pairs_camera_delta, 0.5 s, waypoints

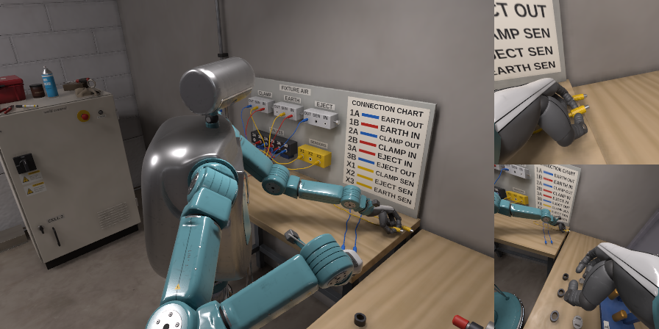R 188 257 767, -15 68 72, 88 -25 41, 9, tips 18 30 106, 18 65 108, 6 43 74. L 552 250 1268, 47 87 -14, -75 31 -58, 3, tips 18 -34 105, 18 -59 108, 7 -45 62. Base. Camera 790, -6 -91 -41

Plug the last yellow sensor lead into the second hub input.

R: position x=+0 y=+0 z=+0 grip=+1 thumb thumb_x=+0 thumb_y=+0 thumb_z=+0 index index_x=-1 index_y=+1 index_z=+0 middle middle_x=+0 middle_y=+0 middle_z=+0 | L: position x=-52 y=-46 z=+3 rotation rx=-7.5 ry=-3.3 rz=-9.0 grip=-3 thumb thumb_x=+1 thumb_y=-4 thumb_z=-2 index index_x=+2 index_y=+7 index_z=-4 middle middle_x=+0 middle_y=+0 middle_z=+1 | base forward=+0 left=+0 turn_left=+0.0
